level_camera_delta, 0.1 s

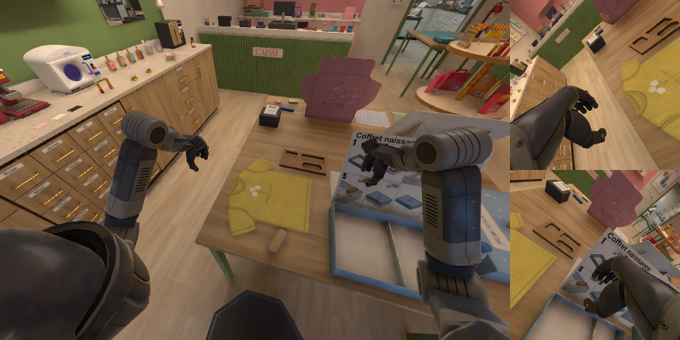R 343 395 334, 0 100 0, 27 -1 96, 46, tips 16 19 124, 21 79 125, 4 83 125, -12 82 122, -28 84 109. L -193 422 419, 0 100 0, -26 0 -96, 47, tips 15 -19 124, 21 -79 125, 4 -83 125, -12 -82 122, -28 -84 109. Base. Head 14 48. Camera 620, 0 74 67, 100 0 0

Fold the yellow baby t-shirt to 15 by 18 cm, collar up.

R463510510500500500508t499493500i500503500m500498500r500500500l500500500 L530511517500500500508t499507500i500497500m500502500r500500500l500500500 B500500500
